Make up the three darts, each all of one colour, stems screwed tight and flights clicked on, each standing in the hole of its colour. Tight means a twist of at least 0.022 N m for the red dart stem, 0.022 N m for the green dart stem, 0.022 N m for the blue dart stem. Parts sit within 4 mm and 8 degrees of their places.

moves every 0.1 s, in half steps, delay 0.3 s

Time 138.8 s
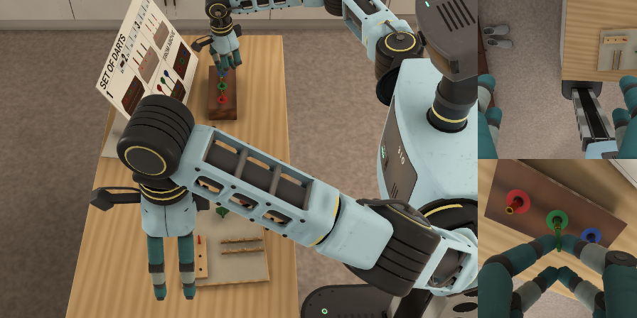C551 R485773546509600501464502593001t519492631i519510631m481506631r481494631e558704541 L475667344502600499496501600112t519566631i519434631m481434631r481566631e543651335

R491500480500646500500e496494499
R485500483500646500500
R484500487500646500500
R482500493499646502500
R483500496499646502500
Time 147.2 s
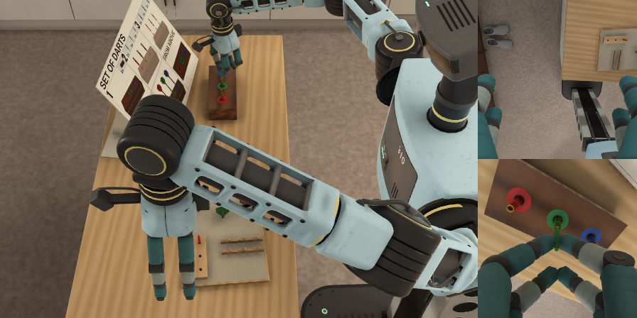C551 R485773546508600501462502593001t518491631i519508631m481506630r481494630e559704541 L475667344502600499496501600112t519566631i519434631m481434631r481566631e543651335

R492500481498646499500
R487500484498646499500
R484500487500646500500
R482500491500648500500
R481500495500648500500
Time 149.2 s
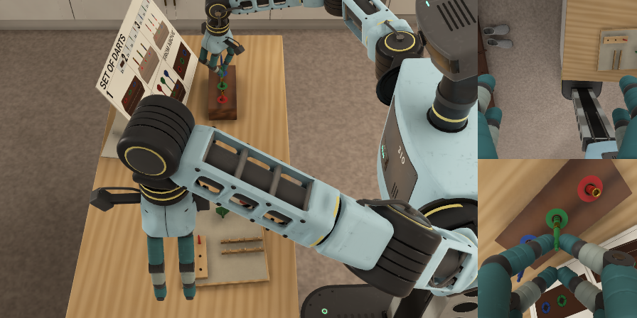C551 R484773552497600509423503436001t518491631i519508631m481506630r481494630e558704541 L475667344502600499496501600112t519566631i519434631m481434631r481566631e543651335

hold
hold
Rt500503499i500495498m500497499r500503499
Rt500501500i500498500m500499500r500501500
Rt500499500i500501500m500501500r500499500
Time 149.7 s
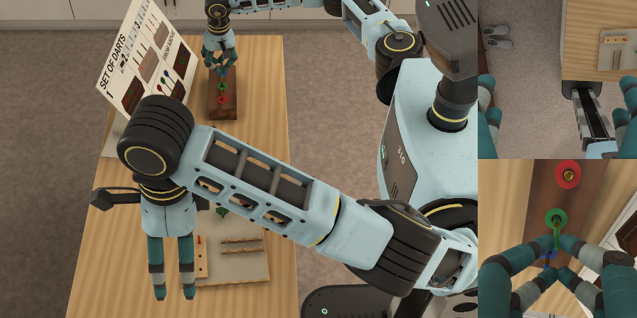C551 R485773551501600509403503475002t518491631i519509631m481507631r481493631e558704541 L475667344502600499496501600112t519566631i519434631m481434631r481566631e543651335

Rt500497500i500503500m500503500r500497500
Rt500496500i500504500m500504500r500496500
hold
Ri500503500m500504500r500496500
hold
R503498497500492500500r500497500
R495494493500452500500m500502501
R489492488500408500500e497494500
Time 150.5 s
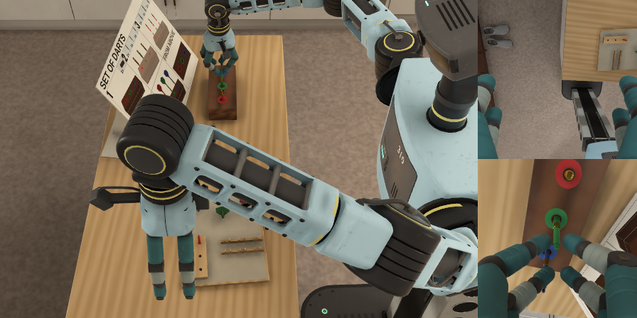C551 R485773551501600509403503474010t518487631i519513631m481511631r481489631e558704541 L475667344502600499496501600112t519566631i519434631m481434631r481566631e543651334

R485490483500374500500e496494499
R486490479500362500500e496494499
R490492477500358500500
R496494476500358500500
R500496477500358500500
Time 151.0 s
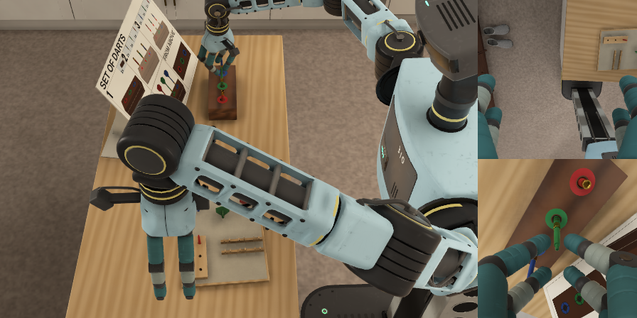C551 R483772551496600508430503428011t518486631i519514631m481514631r481486631e558703541 L475667344502600499496501600112t519566631i519434631m481434631r481566631e543651335

R505496478500360500500
R508498478500360500500
R512500479500360500500
R517498483500358500500
R518498487500358500500
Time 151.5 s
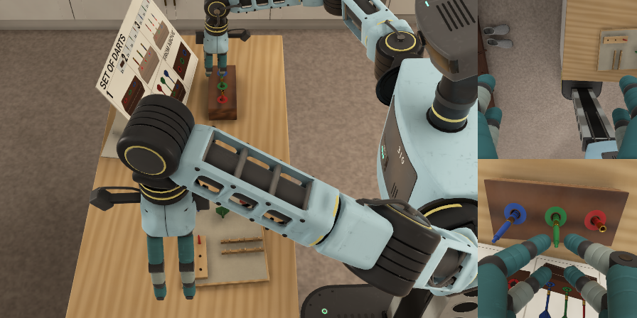C551 R480772551492600501519503402011t518486631i519514631m481514631r481486631e558703541 L475667344502600499496501600112t519566631i519434631m481434631r481566631e543651335

R522498492500358500500
R522498495500358500500
R524498499500358500500e496494502
R523498503500360500500
R521498506500360500500
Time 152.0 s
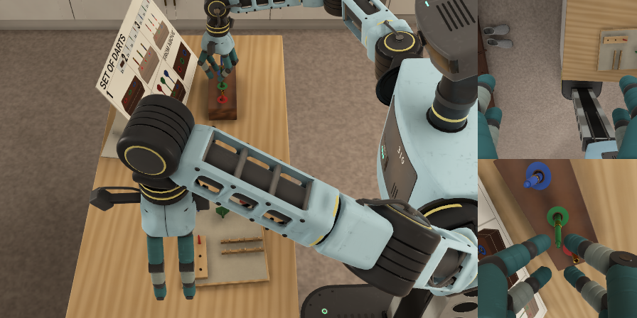C551 R479772547496600493598503479011t518486631i519514631m481514631r481486631e558704541 L475667344502600499496501600112t519566631i519434631m481434631r481566631e543651335

R520498511500360500500
R514498514500358500500
R512498517500358500500
R509498518501358498500
R503498518501360498500
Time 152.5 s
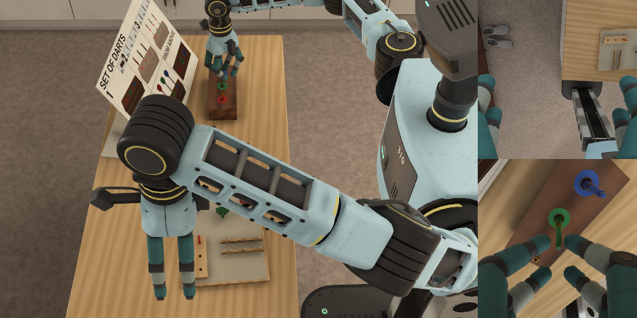C551 R481772545503600492574503568011t518486631i519514631m481514631r481486631e558703541 L475667344502600499496501600112t519566631i519434631m481434631r481566631e543651335

R499498517500360500500
R495498516500360500500
R490500515500358500500
R487502513500362500500
R488502508500384500500
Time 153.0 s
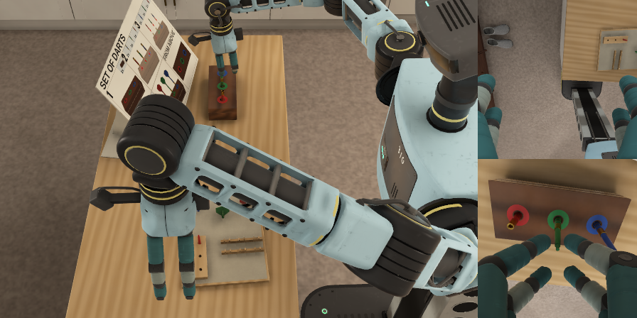C551 R484772545509600499477503597011t518486631i519514631m481514631r481486631e558704541 L475667344502600499496501600112t519566631i519434631m481434631r481566631e543651335

R492502504500414500500e494496501
R496500502502450501500e494492501
R500498500502476501500
R501498498
hold
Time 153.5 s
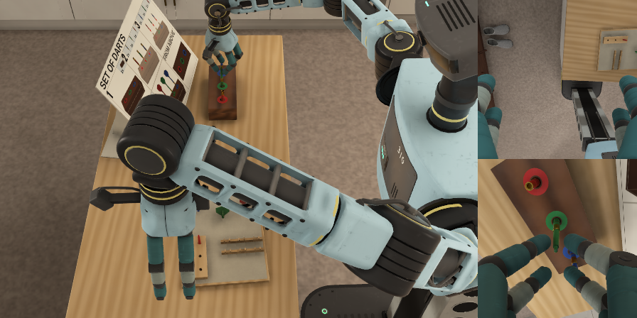C551 R486773548506600506408503539011t518486631i519514631m481514631r481486631e558704541 L475667344502600499496501600112t519566631i519434631m481434631r481566631e543651335

hold
R504498498
R506498499t500505500i500495500m500494500r500504501
hold
Rt500505500i500495500m500494500r500505500
Rt500505500i500495500m500494500r500506500
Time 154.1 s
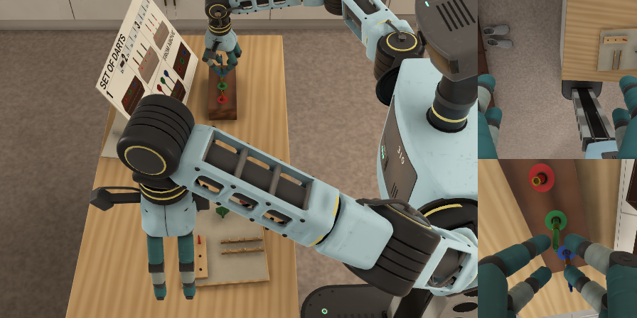C551 R486773549505600507404502529011t518486631i519514631m481514631r481486631e558703541 L475667344502600499496501600112t519566631i519434631m481434631r481566631e543651335

Rt500501500i500499500r500506500
R503498500t500503499i500495498m500497498r500503499
Rt500505497i500491495m500494496r500505496
R503502503i500491496
R503502500500508500500t500506498i500491497m500493497r500506497
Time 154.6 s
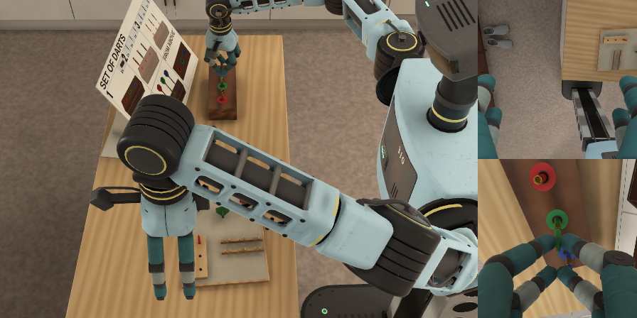C551 R486773549505600507404502529003t518491632i519510632m481507632r481493632e558703541 L475667344502600499496501600112t519566631i519434631m481434631r481566631e543651335

R509502495500550500500
R515500491500596500500
R518502487500630500500
R515502484501644498500
R513502480501646498500
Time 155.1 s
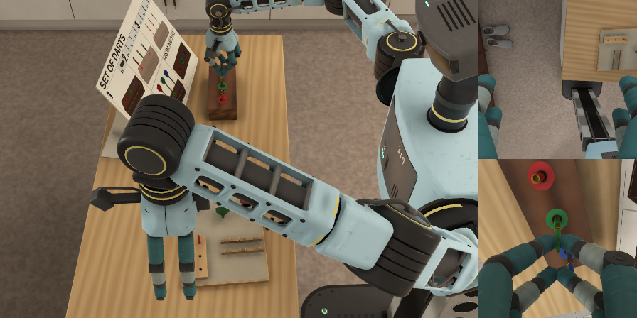C551 R486773549505600507407502537001t518492631i519509632m481505630r481493630e558703541 L475667344502600499496501600112t519566631i519434631m481434631r481566631e543651335

R509500479500648500500
R506500477500648500500
R500502477500648500500
R495502478500648500500
R491502480500646500500
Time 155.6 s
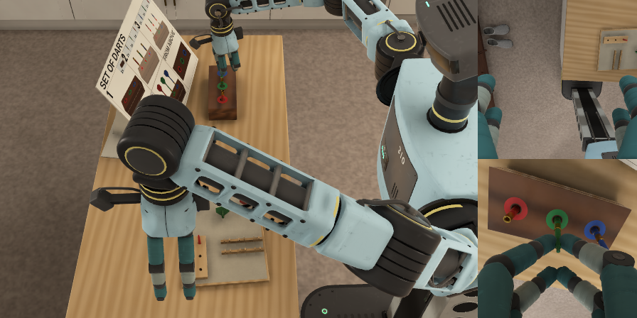C551 R484773546508600498494502600001t518492631i519509632m481505630r481493630e558704541 L475667344502600499496501600112t519566631i519434631m481434631r481566631e543651335

R487502482500646500500
R483502486500648500500
R482502491500648500500e494496501
R481502495498648499500
R482502501500648500500
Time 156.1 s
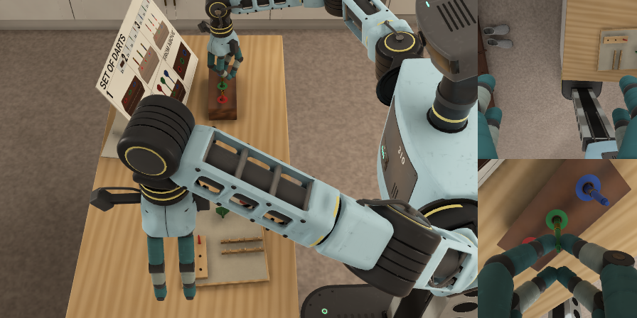C551 R481773545503600492580502560001t518492631i519509632m481505630r481493630e558704541 L475667344502600499496501600112t519566631i519434631m481434631r481566631e543651335

R481502505500648500500
R482502509500648500500
R486502512499646502500
R490502515500646503500
R495502519502648501500
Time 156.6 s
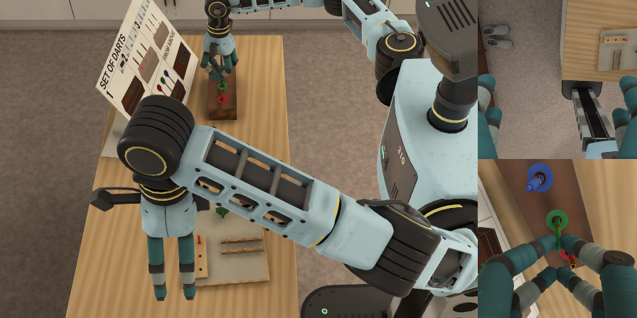C551 R479773549494600495584502446001t518492631i519509632m481505630r481493630e558704541 L475667344502600499496501600112t519566631i519434631m481434631r481566631e543651335

R498502522500648500500
R501502521500648500500
R505502519500648500500e494492501
R509502518502648501500e497494497
R514502514502648501500
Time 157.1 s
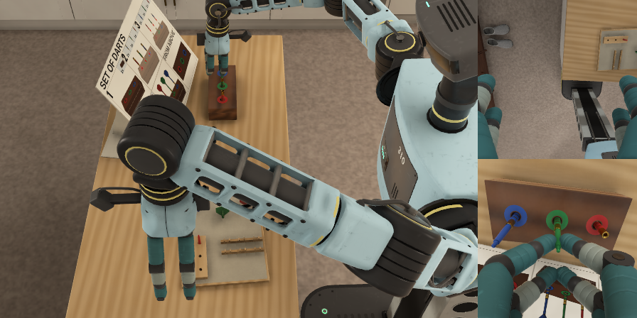C551 R481773551492600503501503400001t518492631i519509632m481505630r481493630e558704541 L475667344502600499496501600112t519566631i519434631m481434631r481566631e543651335

R517502511502638501500
R513502506502598501500
R507502503502552501500
hold
hold
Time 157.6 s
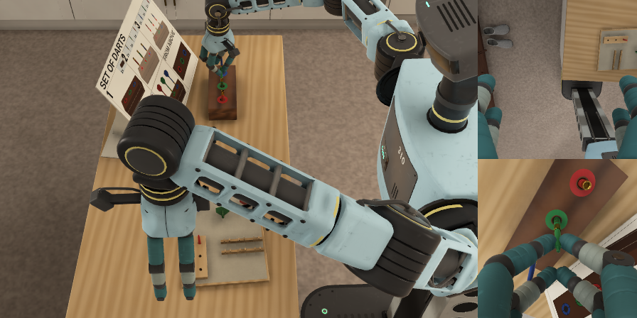C551 R485773551499600508412503453001t518492631i519509632m481505630r481493630e558703541 L475667344502600499496501600112t519566631i519434631m481434631r481566631e543651335

hold
Rt500504498i500493497m500495498r500505498
Rt500501499i500498499m500498499r500502499
Rt500499500i500501500m500501500r500499500
Rt500497500i500504500m500503500r500497500
R501500498t500495500i500505500m500505500r500495500
Rt500494500i500505500m500506500r500495500
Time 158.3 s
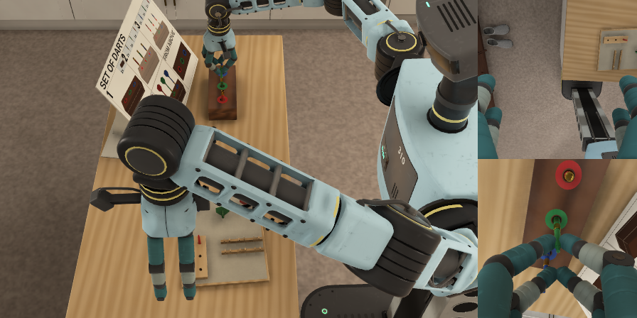C551 R485773551500600509403503474002t518492631i519509632m481506631r481493630e558704541 L475667344502600499496501600112t519566631i519434631m481434631r481566631e543651335

Rt500497499i500502499m500505500
Rm500504500
R503496497500492500500
R495494493500452500500
R488492490500406500500
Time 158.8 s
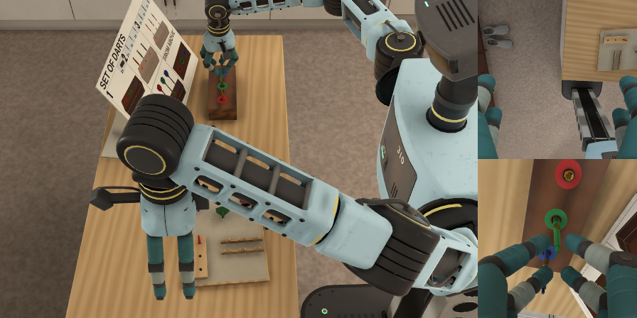C551 R485774551500600509403503474013t518485631i519515631m481512631r481487631e558704541 L475667344502600499496501600112t519566631i519434631m481434631r481566631e543651335

R483490486500372500500
R485490483500358500500
R491492480500356500500
R495494478500354500500
R500496477500356500500
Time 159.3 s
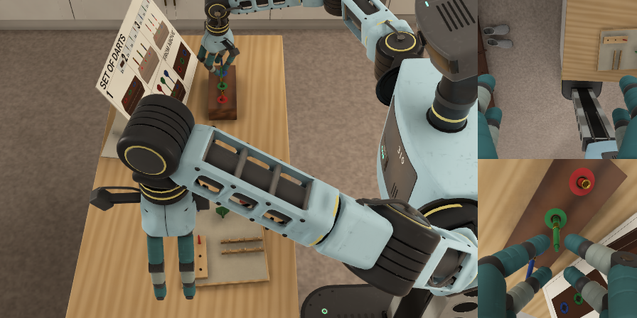C551 R483773551497600508424503435012t518486630i519514631m481514631r481487631e558704541 L475667344502600499496501600112t519566631i519434631m481434631r481566631e543651335

R505498478500354500500e493498499
R510498478500356500500e494492501
R513498480500356500500e497496497
R517498483500356500500e497502497
R520498488500354500500e496502499
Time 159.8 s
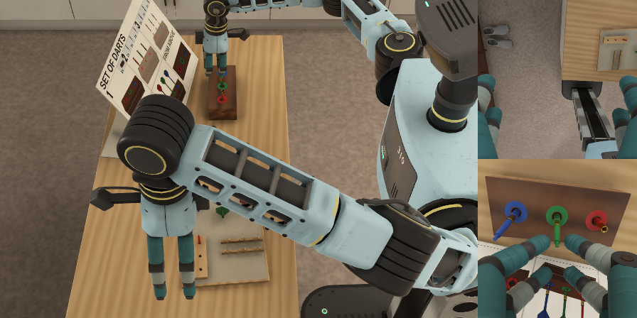C551 R480772551492600501522503402012t518486630i519514631m481514631r481487631e557704541 L475667344502600499496501600112t519566631i519434631m481434631r481566631e543651335

R522498492500354500500
R522498495500356500500
R524498499500356500500
R523498503500356500500
R521498509500356500500
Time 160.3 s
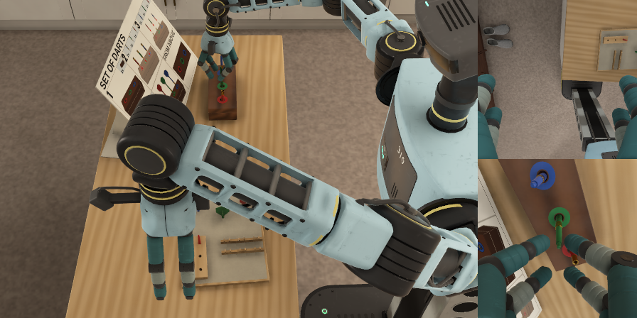C551 R479772547496600492599502485012t518486630i519514631m481514631r481487631e557703541 L475667344502600499496501600112t519566631i519434631m481434631r481566631e543651335

R518498512500356500500
R513498516498354499500
R512498517500354500500
R506500518500354500500
R502500520500356500500
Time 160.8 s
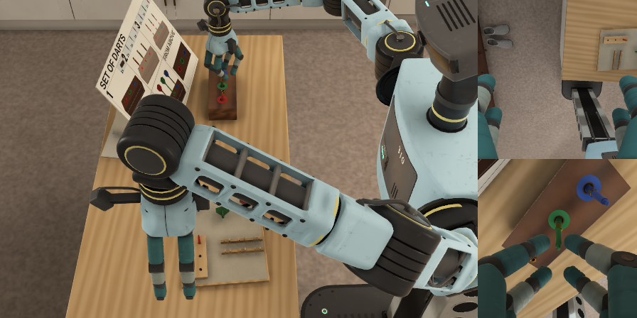C551 R481772545504600493568503573012t518486630i519514631m481514631r481487631e558704541 L475667344502600499496501600112t519566631i519434631m481434631r481566631e543651335

R496500517500356500500e494494501
R492500517500360500500
R492500514500382500500
R494502508500412500500
R497502503500448500500
